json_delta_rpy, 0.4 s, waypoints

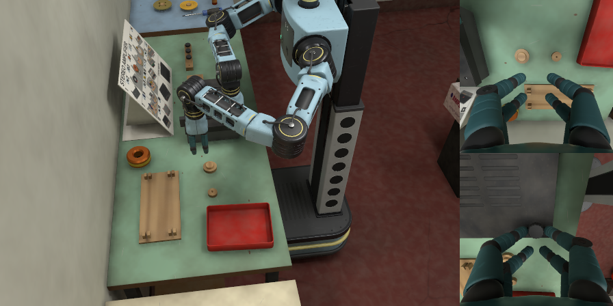R 325 124 918, 0 0 -100, -100 0 0, 23, tips 18 -20 131, 19 19 131, -19 12 131, -19 -13 131. L 445 297 991, -1 0 -100, 0 100 0, 31, tips 19 24 131, 19 -24 131, -19 -23 131, -19 23 131. Base. Camera 413 1321 2030, -4 -68 -73, -99 10 -4

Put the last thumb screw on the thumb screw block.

{"right": {"grip": 0.16, "thumb": {"thumb_x": 0.0, "thumb_y": 3.0, "thumb_z": 0.0}, "index": {"index_x": 0.0, "index_y": -5.4, "index_z": -1.0}, "middle": {"middle_x": 0.0, "middle_y": -5.2, "middle_z": -1.0}, "ring": {"ring_x": 0.0, "ring_y": 5.2, "ring_z": -1.0}}, "left": {"position": {"x": -0.1, "y": -0.1, "z": 0.1}, "rotation": {"roll": 0.1, "pitch": 0.0, "yaw": 0.0}, "thumb": {"thumb_x": 0.0, "thumb_y": 0.6, "thumb_z": -0.1}, "index": {"index_x": 0.0, "index_y": 0.2, "index_z": 0.0}, "middle": {"middle_x": 0.0, "middle_y": 0.2, "middle_z": 0.0}, "ring": {"ring_x": 0.0, "ring_y": -0.5, "ring_z": -0.3}}, "base": {"forward": -0.1, "left": 0.0, "turn_left": 0.0}}
